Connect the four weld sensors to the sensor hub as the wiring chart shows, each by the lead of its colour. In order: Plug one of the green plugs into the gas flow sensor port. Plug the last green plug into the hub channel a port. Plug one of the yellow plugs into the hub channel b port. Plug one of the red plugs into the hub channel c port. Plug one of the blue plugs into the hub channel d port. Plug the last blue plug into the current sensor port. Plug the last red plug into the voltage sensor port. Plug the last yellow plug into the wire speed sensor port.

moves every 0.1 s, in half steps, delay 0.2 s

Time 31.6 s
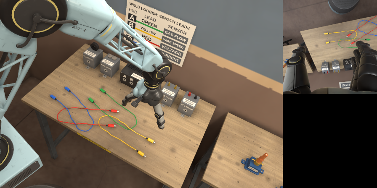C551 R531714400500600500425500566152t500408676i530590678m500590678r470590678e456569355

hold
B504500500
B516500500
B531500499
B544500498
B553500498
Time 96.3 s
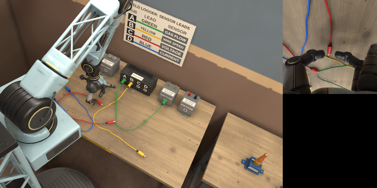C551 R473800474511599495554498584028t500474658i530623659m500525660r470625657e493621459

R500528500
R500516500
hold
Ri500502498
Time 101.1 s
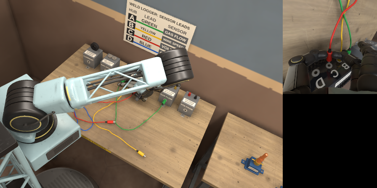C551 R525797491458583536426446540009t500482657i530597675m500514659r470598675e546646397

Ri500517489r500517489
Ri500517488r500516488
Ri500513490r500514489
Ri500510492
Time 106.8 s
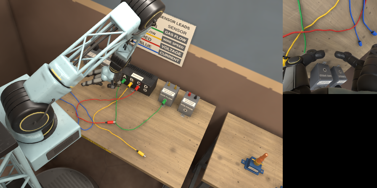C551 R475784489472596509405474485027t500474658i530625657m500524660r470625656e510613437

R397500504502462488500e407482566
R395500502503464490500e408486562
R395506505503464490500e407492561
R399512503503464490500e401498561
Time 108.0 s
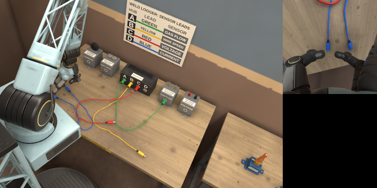C551 R424793492485599502429491430027t500474658i530625657m500524660r470625656e456612471

hold
hold
R501516498
R503534500
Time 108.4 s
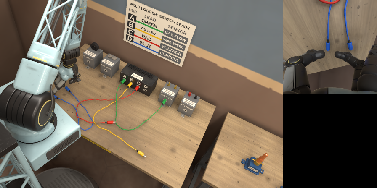C551 R425793492485599503429491430027t500474658i530625657m500524660r470625656e456612471

R503546500
R501546498501498498500
R504540498501498498500
R500532500
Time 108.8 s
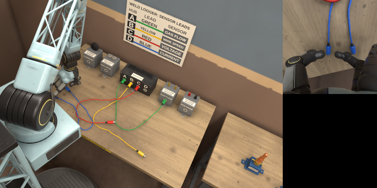C551 R425801492485599502429491430027t500474658i530625657m500524660r470625656e451619476

R502518501
hold
hold
Rt500502500m500499500
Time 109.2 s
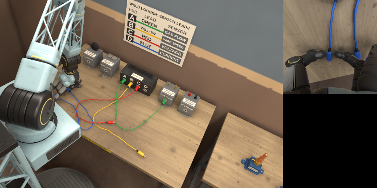C551 R425806492486599503430492429026t500474658i530625657m500524660r470625656e449623479

Rt500506500m500495500
hold
Rm500495500
Rt500503500m500495500
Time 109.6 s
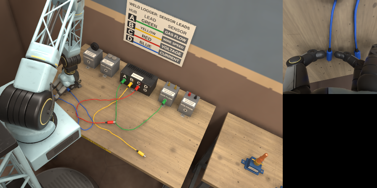C551 R425806492486599503430492429019t500478658i530625657m500521660r470625656e449623479

Rt500502500m500495500
Rt500503500m500495500
Rt500501498m500495497r500499501
Rt500509495i500496503m500485491r500496504
Rt500515490i500493506m500475483r500492507
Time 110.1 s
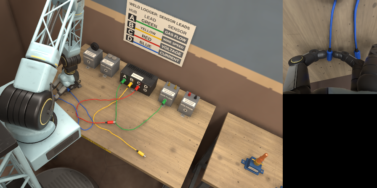C551 R425805492486599503430492429013t500480658i530625657m500516661r470625657e449623479

R500498500t500517490i500492507m500474482r500491508
R500482500t500518490i500492506m500473483r500492507
R503460500i500492506r500491507
R515438497499504502500i500492506r500493505
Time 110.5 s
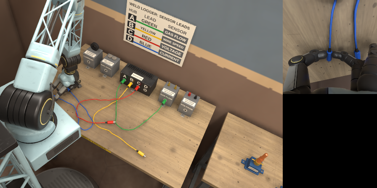C551 R425805492486599503430492429009t500482656i530618663m500514659r470618663e449622478

R532426495497510503500i500492505m500472482r500494504
R551434495495516506500i500492505e609456439
R559448494494520508500i500495503m500472481r500497502
R566462495494524508500i500494503r500496502e608484441
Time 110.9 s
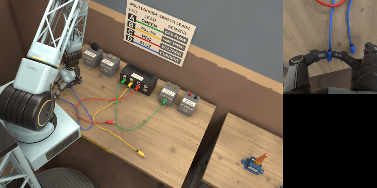C551 R430792491485599503426491433009t500482657i530608670m500515659r470609670e464611468

R579472492492526509500e606492439
R587482488494530511500e606500439
R596490490494532513500i500495502r500496502e604508438
R601496490494534513500i500495502r500495503e599514439
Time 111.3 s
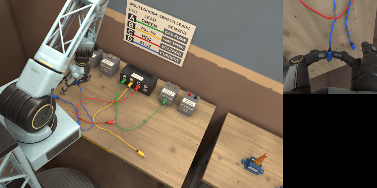C551 R445784489480598501416483448009t500482657i530601673m500514659r470604672e485608455

R601500490494534513500e594518435
R601500490496534512500i500496502r500496502e594522429
R601500490497534513500e596526420
R603500488499536514500e592528418
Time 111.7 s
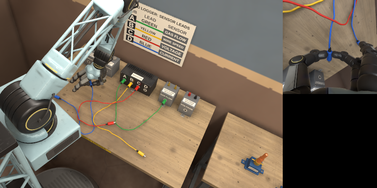C551 R466784487471596503408474471009t500482657i530597675m500514659r470600675e505612441

R604500486499536514500e586530413
R604500489500534513500r500499500e579532412
R604500489500534513500e572534412
R604500489501536514500e565534414
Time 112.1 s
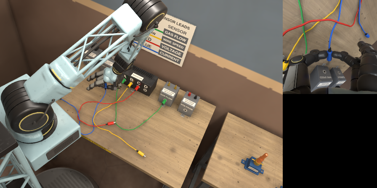C551 R487783485464593510407464496009t500482657i530594677m500514659r470598675e523617423

R604502489503536515500r500498501
R604504489504536514500
R604510489506536512500
R603516488506534512500
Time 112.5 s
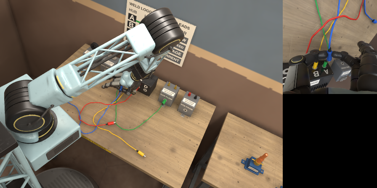C551 R510783483458588521413455519009t500482657i530594677m500514659r470596676e535625405

R591532499504530511500
R575550509504522508500
R549554519502514504500
R525544520e511546514
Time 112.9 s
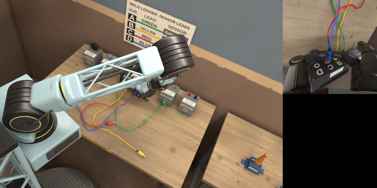C551 R530788482457584534424447537009t500482657i530594677m500514659r470595676e544638394

R509526515e503522515
Re501508508
R500500500501500498500
hold
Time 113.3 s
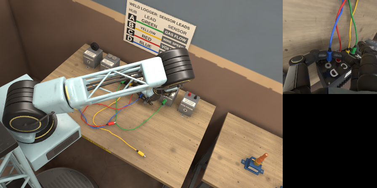C551 R535796485458583536426445540009t500482657i530594677m500514659r470595676e546645396

R500500500
hold
hold
hold
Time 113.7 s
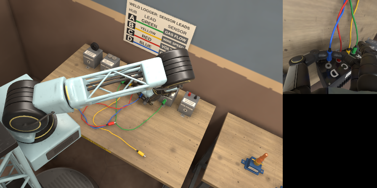C551 R535796485458583536426446539009t500482657i530594677m500514659r470595676e546645395

Rt500516491i500513493m500472480r500513493
Ri500518490r500518490
Ri500518490r500517490
Ri500517489r500517488
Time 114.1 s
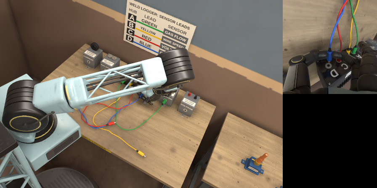C551 R535796485458583536426446539009t500482657i530603672m500514659r470604672e546645395

Ri500516487r500515488
Ri500512490r500513489
hold
Ri500506494
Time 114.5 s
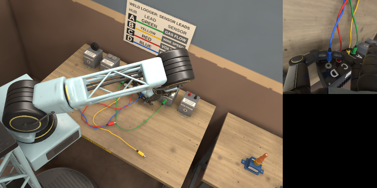C551 R535796485458583536426446539009t500482657i530621660m500514659r470623658e546645395

hold
hold
R502500501
R505498504
R507498508
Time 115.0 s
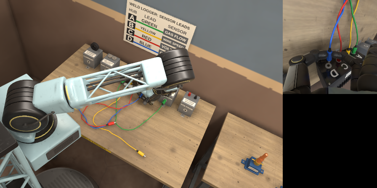C551 R535796485458583536426446539009t500482657i530623659m500514659r470626655e546645395

R505498509
R505500509500502500500
R505500509
R505500509
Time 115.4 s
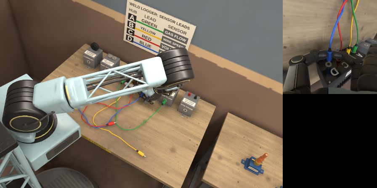C551 R537796487458583536426446540009t500482657i530623659m500514659r470626655e546645396

R505500509
R505500509
R505498509
R505500509
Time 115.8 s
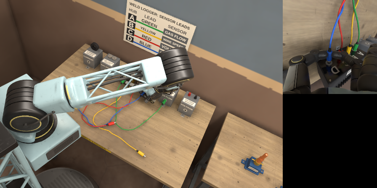C551 R538796489458583536426446540009t500482657i530623659m500514659r470626655e546646398

R504500511
R505500509
R507498511
R506500512
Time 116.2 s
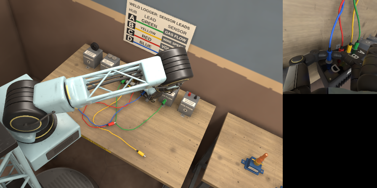C551 R539796491458583536426445540008t500482657i530623659m500514659r470626655e545647399

R509498515
R510498516
R510498519
R510500516
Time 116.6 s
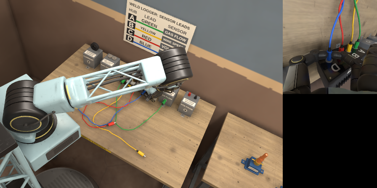C551 R539796492458583536426445540008t500482657i530623659m500514659r470626655e545648400

R500500500500500500500
R500500500
hold
hold
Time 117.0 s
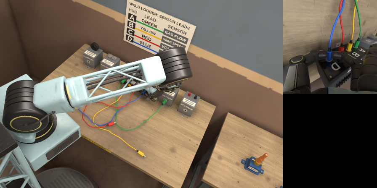C551 R540796492458583536426445540008t500482657i530623659m500514659r470626655e545648400

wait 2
R500500500
R498500499
hold
R498500496
hold
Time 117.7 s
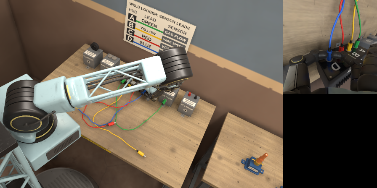C551 R540796492458583536426445540008t500482657i530623659m500514659r470626655e545647400

hold
R498498496t500508495i500503497m500485491
Rt500500499i500501500m500499500
R500498497t500499500m500501500
R501496496
R504486488t500499500i500499501m500501500
R506472479500500497500t500499500i500501500m500501500
